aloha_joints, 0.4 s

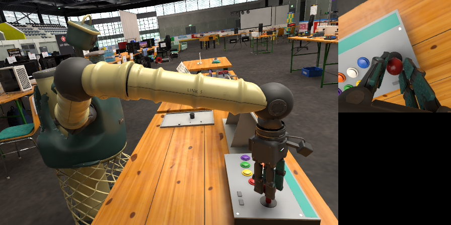R joints 131 43 26 67 -49 -76 -138, 858 -581 113, 0 0 -100, -65 -76 0, 32. Torso joints 455. Base. Camera 727 -1064 515, -21 92 -34, 98 17 -13
[2.295, 0.750, 0.456, 1.161, -0.862, -1.325, -2.410, 0.28, 0.455, 0.000, 0.000, 0.000]

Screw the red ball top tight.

[2.319, 0.707, 0.365, 1.159, -0.778, -1.288, -1.917, 0.24, 0.454, 0.000, 0.000, 0.000]
